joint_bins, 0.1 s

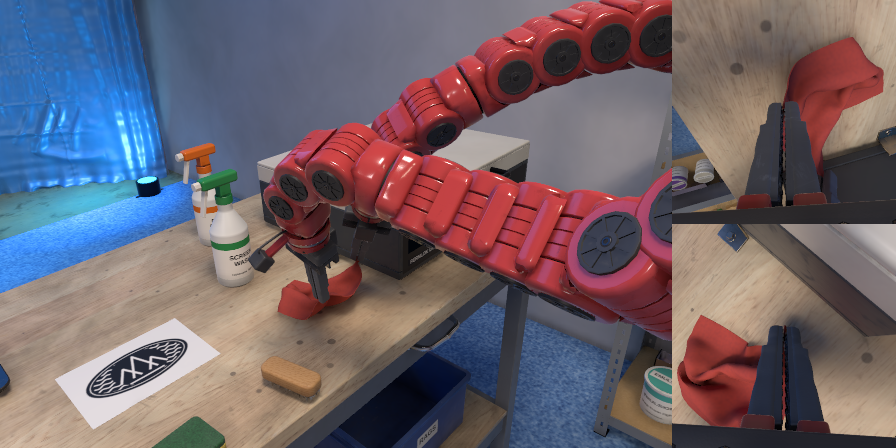R joints 13 31 -29 -8 -30 -18 -63, 704 16 77, 44 -21 -87, -76 -61 -23, 2. L joints 54 12 -35 12 -33 -33 -104, 663 152 76, 20 -29 -94, 98 -2 22, 2. Torso joints 836. Camera 120 629 553, 65 -62 -44, -71 -70 -5

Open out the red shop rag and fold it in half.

126 127 131 134 129 123 135 17 121 132 134 129 143 127 131 17 128
